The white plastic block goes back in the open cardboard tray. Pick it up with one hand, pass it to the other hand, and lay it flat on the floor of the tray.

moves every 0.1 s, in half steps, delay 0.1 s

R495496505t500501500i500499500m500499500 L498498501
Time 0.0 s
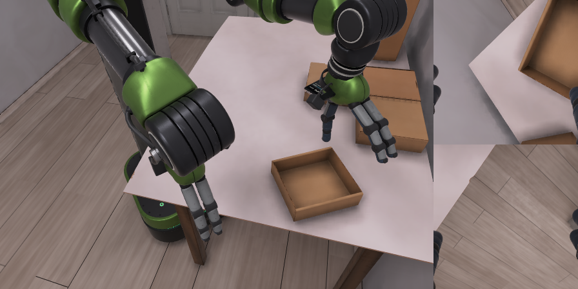C547 R481612323500600500547500412126t500425646i512574647m488574647e441517369 L559611349522588458459548578126t500575645i512426647m488426647e513561436

R501504513503500497500t500509500i500491500m500491500
R511516523507500489500t500512500i500488500m500488500
R526536539511500478500t500511500i500489500m500489500
R541550555515500469500t500510499i500490499m500490499e484576523
R553564572520500457500t500511500i500489500m500489500e473614537
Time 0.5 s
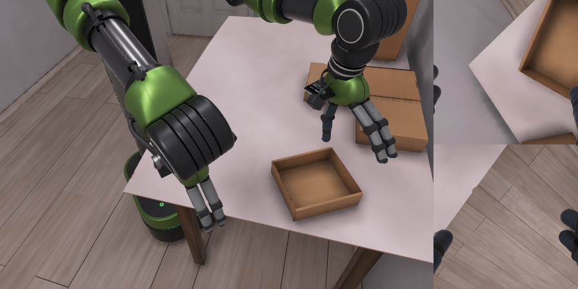C547 R485616327509599505547501412104t500438646i512560647m488560647e440523371 L559611349522588458459548578126t500575645i512426647m488426647e513561436

R561574590524500448500t500511500i500490500m500490500
R560574604524500442500i500495501m500495501
R553566615524500440500t500502500i500498500m500498500
R541556624522498439500t500506500i500495500m500495500
R528546638521498437500t500500499i500501499m500501499
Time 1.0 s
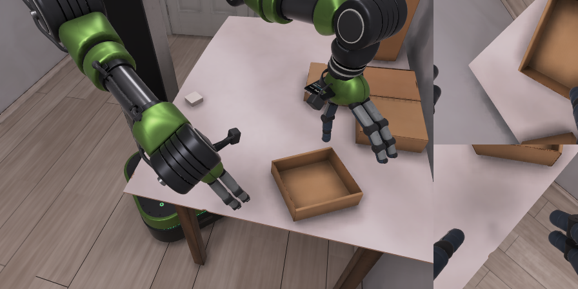C547 R499632350548585523547497412082t500450646i512550647m488550647e431552384 L559611349522588458459548578126t500575645i512426647m488426647e513561436

R515538649520498439500t500505500i500497500m500497500
R496528659517496444500t500498500i500500499m500500499
R481520660515494452500t500499500i500499500m500499500
R467514661514492458500
R457510658512492466500
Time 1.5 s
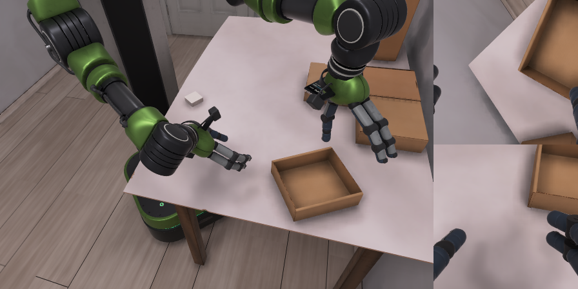C547 R498636381572561533548490413082t500450645i512549647m488549647e413576409 L559611349522588458459548578126t500575645i512426647m488426647e513561436

R449510659511490472500
R443510655509488478500
R440514652508486481500
R437516650506486485500
R435522647505486487500
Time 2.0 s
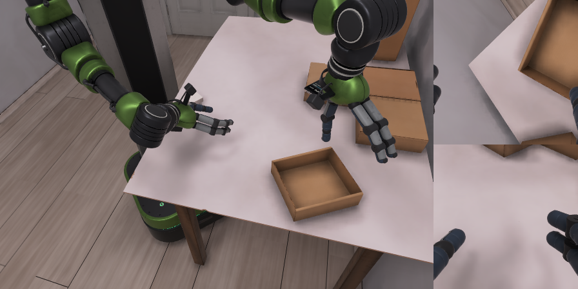C547 R487639413577548542553488416082t500450645i512549647m488549647e396585431 L559611349522588458459548578126t500575645i512426647m488426647e513561436

R433526647503486488500
R432532644500486490500
R431536638500486490500
R437538621498488489500
R446536600498490491500
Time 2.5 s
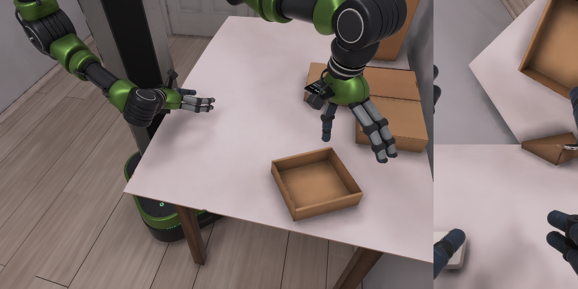C547 R475645438576543548559484421082t500450645i512549647m488549647e379586446 L559611349522588458459548578126t500575645i512426647m488426647e513561436

R457530578498494491500
R468524556499496494500
R480514532 L500498502
hold
hold
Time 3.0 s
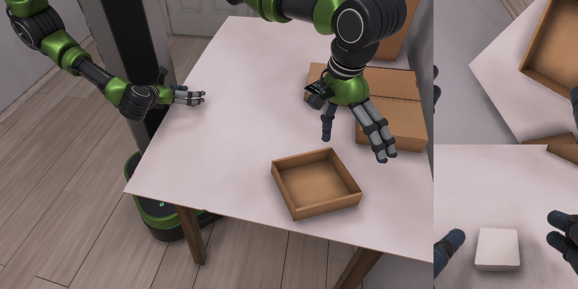C547 R469649449577540550561481423082t500450645i512549647m488549647e372585450 L559611349522588458459548578126t500575645i512426647m488426647e513561435

hold
R500500502
hold
R497502503498498500500t500506500i500494500m500494500
R493512504t500512500i500488500m500488500
R488520506500496500500t500512500i500488500m500488500
R490526506500494502500t500512500i500488500m500488500
R493526503t500512500i500488500m500488500
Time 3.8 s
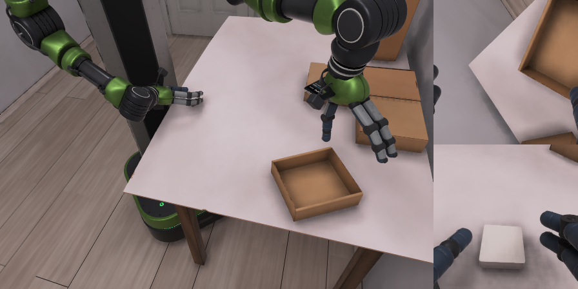C547 R468652450576540551562481424061t500460645i512539647m488539647e373585449 L559611349522588458459548578126t500575645i512426647m488426647e513561436

R498522501t500512500i500488500m500488500
R498516501500498500500t500503500i500498500m500498500
Rt500506499i500495499m500495499
Rt500509497i500494498m500492498
R500502502t500511497i500492498m500490498
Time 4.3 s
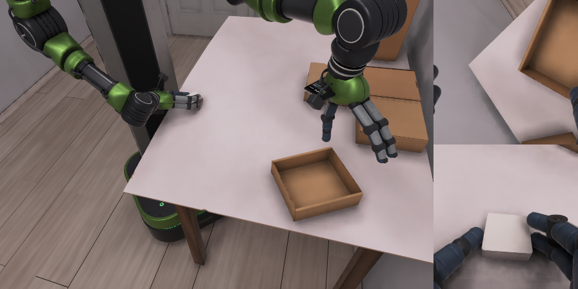C547 R467655450574541553564481425042t500471645i512528646m488531647e375585448 L559611349522588458459548578126t500575645i512426647m488426647e513561436

Rt500510498i500493499m500488498
hold
Rm500487497
Rm500486497
Ri500499500
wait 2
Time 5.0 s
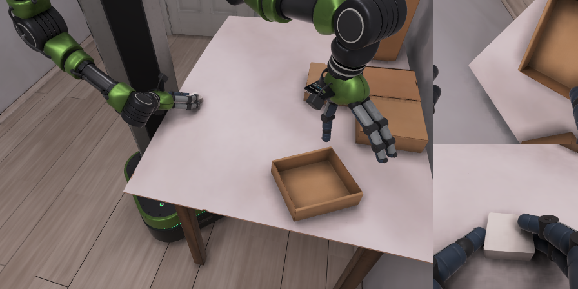C547 R467655450574541553564481425035t500473645i512520645m488531647e375585448 L559611349522588458459548578126t500575645i512426647m488426647e513561436

R501484496 L494494501498488500500t500494500i500506500m500506500
R507466489 L490490500494472501500t500488500i500512500m500512500
R517446469500502500500 L481484502491452504500t500488500i500512500m500512500
R529436447500506498500 L474480504488436507500t500489500i500511500m500511500
R544430416501510496500 L465478510489428514500t500489500i500511500m500511500
R558430392501512496500 L457478517490424516500t500497500i500503500m500503500
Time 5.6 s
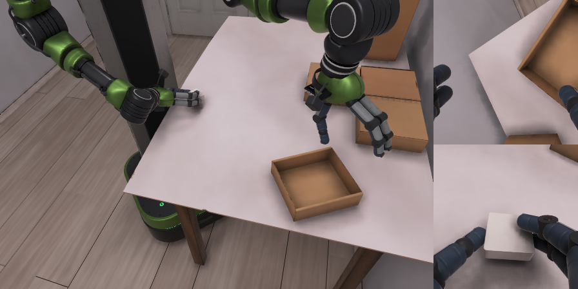C547 R471646443576541551562481424035t500473645i512520645m488531647e376585448 L556608350533586462435550557101t500559646i512442647m488442647e511564438

R568434374501514496500 L451478524493422521500t500486501i500510501m500510501
R572440365501514496500 L445480532495422523500t500497500i500503500m500503500
R573446361501514496500 L439480541498424528500t500489500i500508500m500508500
R573452361503514497500 L431482552499424531500t500502499i500500499m500500499
R573456361503514497500 L420480563503426533500
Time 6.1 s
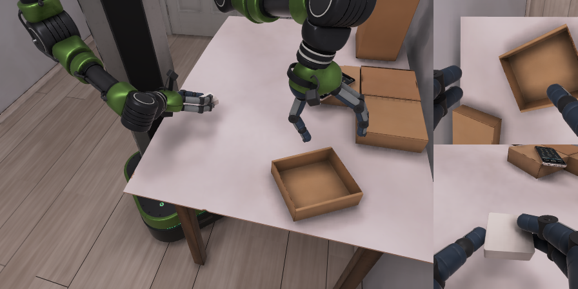C547 R484635418581538545554480419035t500473645i512520645m488531647e391586435 L546605355535590475410540517083t500550646i512450647m488450647e506569443

R576458359501514496500 L407482573506428534500
R576460359501514496500 L394486584510434537500
R573462361501516496500 L385494588512442538500i500499500m500499500
R566466374501516496500 L391512579512456536500t500501500
R556472390501516496500 L405530562513472532500
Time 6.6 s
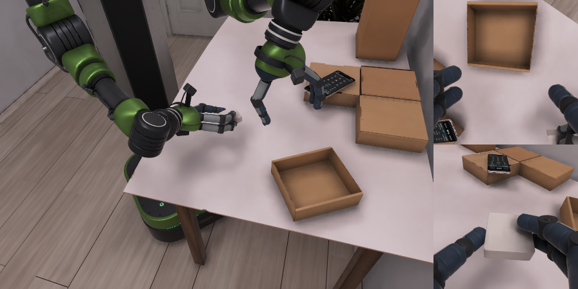C547 R500627389586535537546480413035t500473645i512520645m488531647e407580415 L526602371520598493405517474088t500553646i512448647m488448647e499577455

R545478414500514498500 L435542532511486525500
R533484436500510498500 L461546509508494518500
R521490462 L484534498506498512500
R510494482498504500500
hold
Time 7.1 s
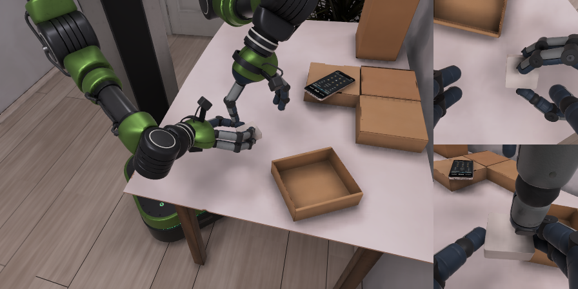C547 R508623374589533531539480410035t500473645i512520645m488531647e414574405 L515610376505600501406505466089t500553646i512448647m488448647e497578458

hold
L498498501
R497498503
hold
hold
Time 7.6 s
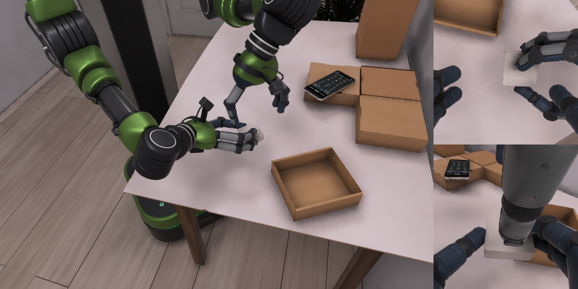C547 R508623374589534530538480410035t500473645i512520645m488531647e414574406 L515610376505600501406505466089t500553646i512448647m488448647e497578458

L490512498t500495500i500505500m500505500
L481526494
L475542492i500505500m500505500
L477548493498500500500t500495500i500505500m500505500
L483548494t500495500i500505500m500505500
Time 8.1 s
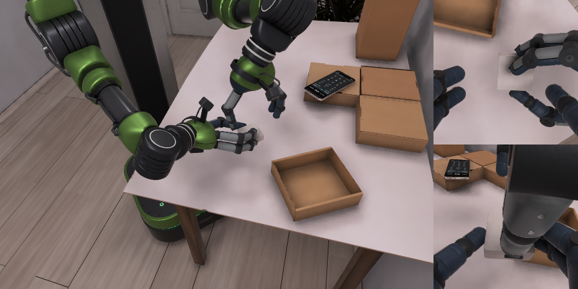C547 R508623374589534530538480410035t500473645i512520645m488531647e414575406 L512616374505600501406505466079t500548646i512453647m488453647e496579458

L490544498t500495500i500505500m500505500
L498536500t500495500i500505500m500505500
L500528502t500495500i500505500m500505500
Lt500495500i500505500m500505500
Lt500495500i500505500m500505500
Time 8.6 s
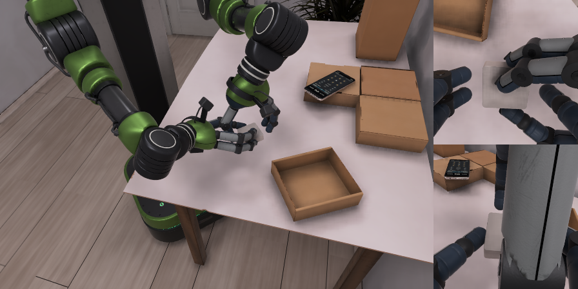C547 R508623373589534530538480410035t500473645i512520645m488531647e414575406 L511623373505600501406505466065t500542646i512459647m488459647e495579460

Lt500495500i500505500m500505500
Lt500495500i500505500m500505500
Lt500495500i500505500m500505500
Lt500495500i500505500m500505500
Lt500495500i500505500m500505500
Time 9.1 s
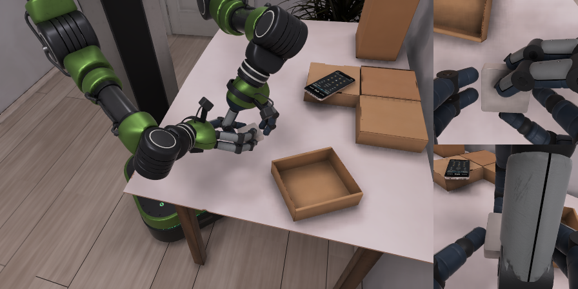C547 R508623373589534530538480410035t500473645i512520645m488531647e414575406 L511623373505600501406505466050t500534646i512467647m488467647e495579460

Lt500495500i500505500m500505500
Lt500495500i500505500m500505500
Lt500500499i500501500m500505500
Lt500496499i500503499m500503499
Lt500491498i500506499m500505499
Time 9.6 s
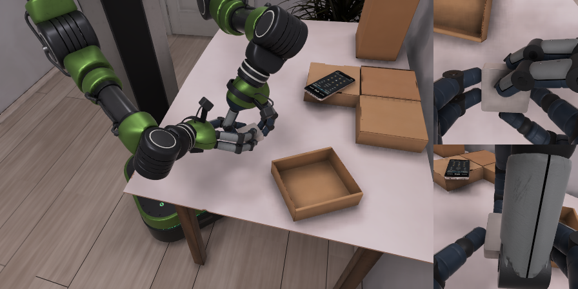C547 R508623373589534530538480410035t500473645i512520645m488531647e414575406 L511623373505600501406505466045t500532645i512470647m488471647e495579460

Lt500487497i500509498m500508498
hold
Li500509498m500509498
hold
L499496504
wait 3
Rt500506499m500489498
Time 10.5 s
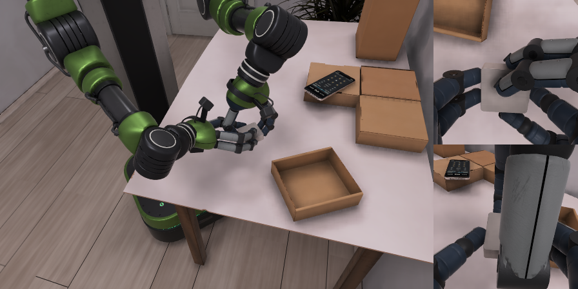C547 R508623374589534530538480410036t500472645i512520645m488531647e414575406 L511623374505600501406505466043t500530645i512470647m488471647e495580460

R496498501t500502500m500496500
R494498499t500499500i500501500m500501500
R492498498t500498500i500502500m500502500
R485494494t500497499i500504500m500503499
R478488491t500496500i500505500m500504500 L501498502
R465482484t500488500i500517501m500511500 L511498505
R452476477500502500500t500481501i500525502m500519500 L527498508500498500500
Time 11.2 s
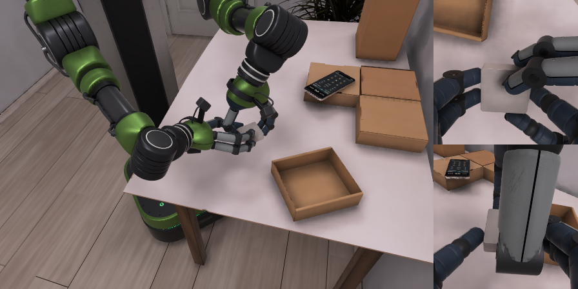C547 R506622372589534530538480410044t500468645i512524645m488535647e412575406 L511623374505600501406505466042t500530645i512470647m488471647e495579460

R435470469500510500500t500475500i500531501m500525499 L550498505500490502500
R424466464500522500500t500473500i500531501m500523500 L572498498497478503500
R422466465500536500500t500473499i500526500m500524499 L593504480497466505500
R427468471500546500500t500482500i500516500 L605512463496456507500
R439474480500546498500t500490500i500512499 L609524445496450507500
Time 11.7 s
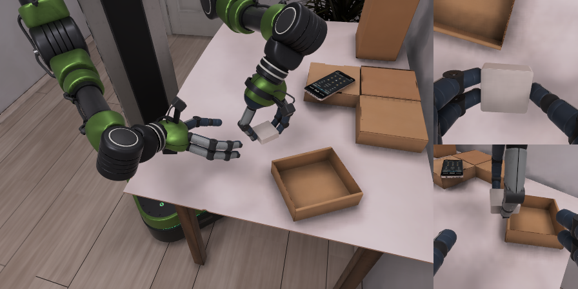C547 R493616365592534518526480406118t500432646i512565647m488568647e401581414 L524624372502600500411502454042t500530645i512470647m488471647e501577457

R454480487500542498500t500496500m500503500 L605536438496448507500
R471486493 L590546441495452505500
R486492499500514498500 L573550451495460503500
L551548465
L534540477498488500500
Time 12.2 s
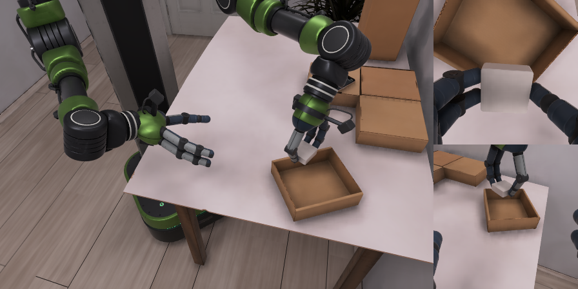C547 R485613362594534498505480402126t500425646i512574647m488574646e395584423 L543632361497600498431497428042t500530645i512470647m488471647e511570448

L517526490498496500500
R498498501500500500500
hold
L498500501
hold
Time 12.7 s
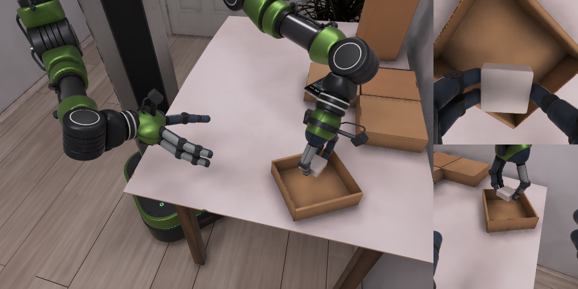C547 R485613362594533497504480402126t500425646i512574647m488574647e394584424 L546636359497600497433496426042t500530645i512470647m488471647e513568446

hold
L498512501
L498528501
L497548503500502498500
L499560504
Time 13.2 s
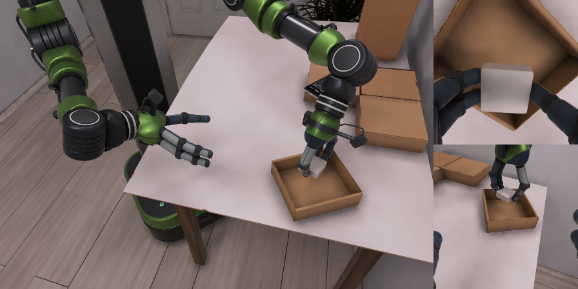C547 R485613362594533497504480402126t500425646i512574647m488574647e395584423 L546639359497600497433496426042t500530645i512470647m488471647e514568445

L499562504
L499558504
L500548502
L497540503
L498528501
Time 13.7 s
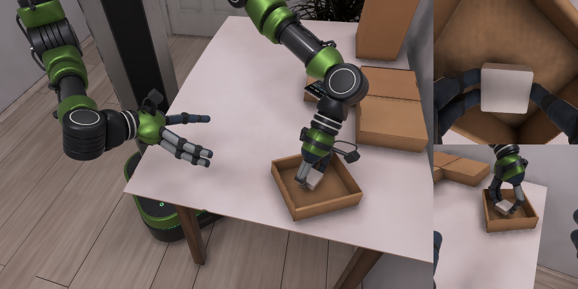C547 R485613362594533497504480402126t500425646i512574647m488574647e395584424 L546651359498600498432497426042t500530645i512470647m488471647e516564441

L497520503
L497512503
hold
hold
hold
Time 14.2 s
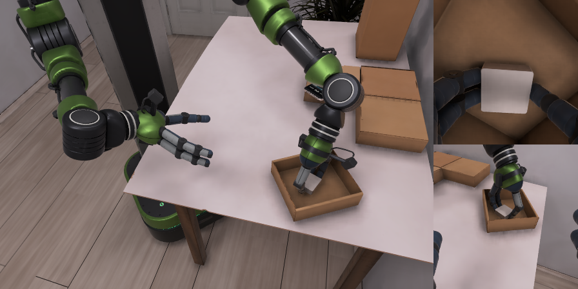C547 R485613362594533497504480402126t500425646i512574647m488574647e395584424 L546655359498600498432497426042t500530645i512470646m488471646e517562440

hold
L500500502t500495499i500505499m500505499
Lt500499500i500500501m500500501
L500498502t500502500i500498500m500498500
L497494503t500502500i500497500m500497500
L497484503t500503500i500496500m500496500
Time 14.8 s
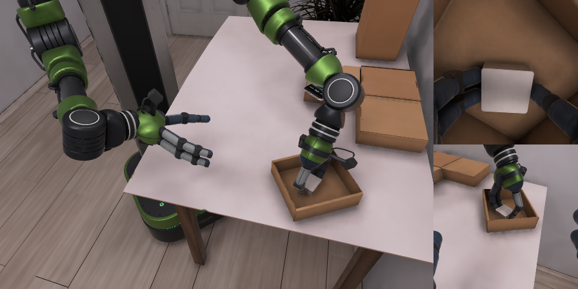C547 R485613362594533497504480402126t500425646i512574647m488574647e395584423 L546655359498600498432497426046t500532645i512469647m488469647e517562439

L497470503t500508500i500492500m500491500
L500452502
L499436504t500506500
L497418505
L496402509m500499500
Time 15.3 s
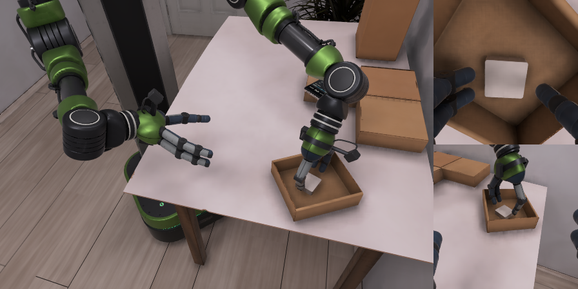C547 R485613362594533497504480402126t500425646i512574647m488574647e395584424 L546643359498600497432497426062t500540645i512461647m488461647e514567444

L492388519
L485384531
L477398548
L471418561
L471446565
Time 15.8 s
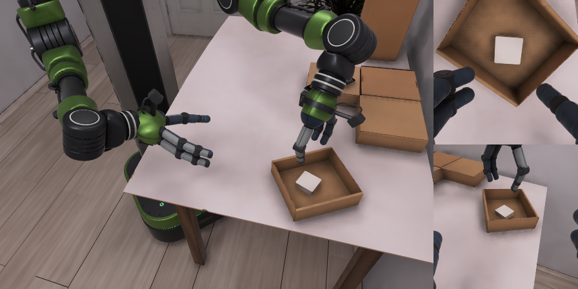C547 R485613362594533497504480402126t500425646i512574647m488574647e395584423 L543624365499600497432497426062t500540645i512461647m488461647e509574453

L475466556
L483482537
hold
hold
hold
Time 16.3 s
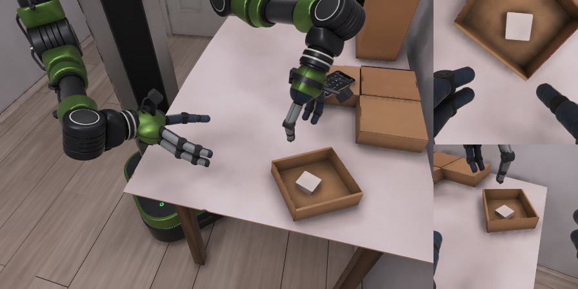C547 R485613362594533497504480402126t500425646i512574647m488574647e395584423 L540620373498600497432497426062t500540645i512461647m488461647e505577459

hold
hold
hold
hold
hold
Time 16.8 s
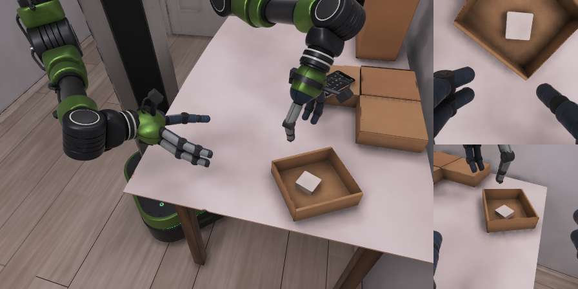C547 R485613362594533497504480402126t500425646i512574647m488574647e395584423 L540620373498600498432497426062t500540645i512461647m488461647e506577459

hold
hold
hold
hold
hold
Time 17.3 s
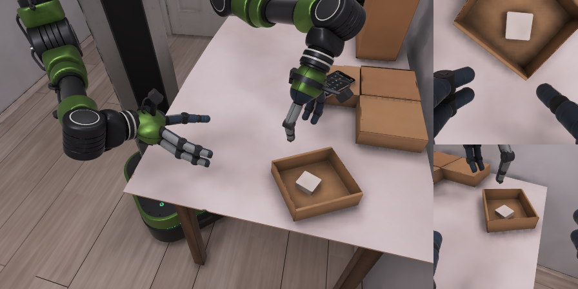C547 R485613362594533497504480402126t500425646i512574647m488574647e395584423 L540620373498600498432497426062t500540645i512461647m488461647e506577459

done
